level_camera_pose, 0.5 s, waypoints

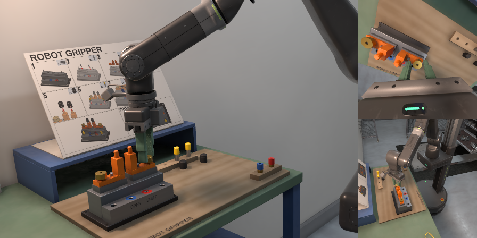R -97 324 957, 0 100 0, 28 0 96, 32. Base. Camera 1308, -2 25 97, 100 6 0
R476581489500600500528500596032 B500500500

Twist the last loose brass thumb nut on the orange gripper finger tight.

R476581489500600500538500592000
